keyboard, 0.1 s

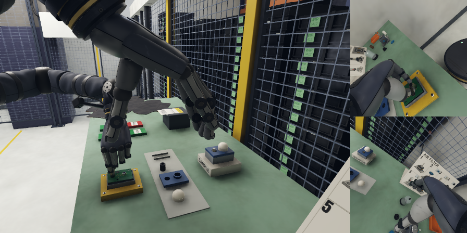R -22 105 245, 0 100 0, 97 0 25, 96, tips 15 -12 123, 21 106 124, 4 106 125, -13 107 122, -28 104 102. L -175 326 481, -2 100 1, -19 -2 98, 2, tips 15 -35 125, 16 -59 126, 7 -45 64, -10 -41 58, -21 -41 53. Camera 390, 0 34 94, 100 0 0

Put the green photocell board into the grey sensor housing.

L> f1 x2
